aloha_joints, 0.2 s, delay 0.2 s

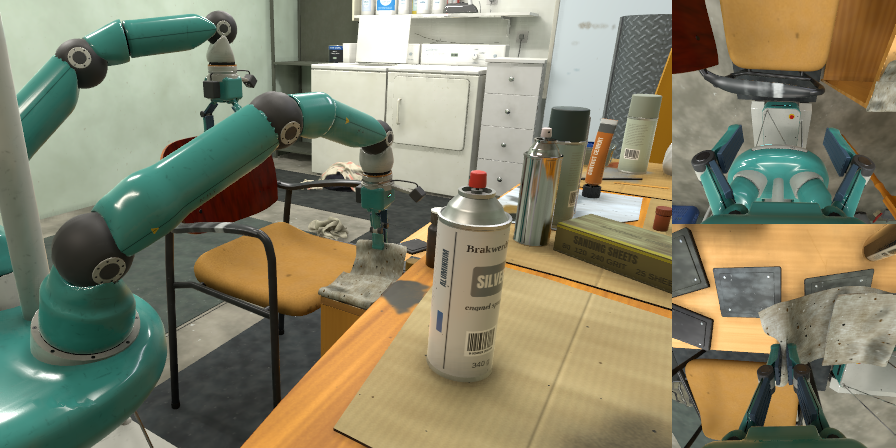R joints 11 49 58 -24 67 82, 622 -365 670, 6 -5 -100, -100 -8 -5, 6. L joints -33 47 47 -17 97 32, 528 -8 877, 0 0 -100, 0 -100 0, 96. Torso joints 281. Camera -330 -864 1087, 79 51 -33, 55 -84 1
[-0.570, 0.814, 0.819, -0.296, 1.698, 0.562, 1.00, 0.200, 0.847, 1.005, -0.415, 1.175, 1.424, 0.06, 0.281]

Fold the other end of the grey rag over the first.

[-0.571, 0.813, 0.821, -0.296, 1.696, 0.562, 1.00, 0.225, 0.680, 1.253, -0.387, 1.033, 1.437, 0.07, 0.281]
